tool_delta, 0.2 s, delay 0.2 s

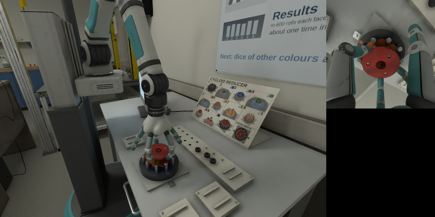R -29 350 463, 0 100 0, 18 0 -98, 85, tips 0 -50 146, 94 -30 144, 30 42 146, -30 41 146, -93 -30 144. Base. Camera 436, -1 37 93, 100 3 0

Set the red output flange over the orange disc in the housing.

R500499515500500500501t500499500i500500500m500501500r499501500l500500500 B500500500
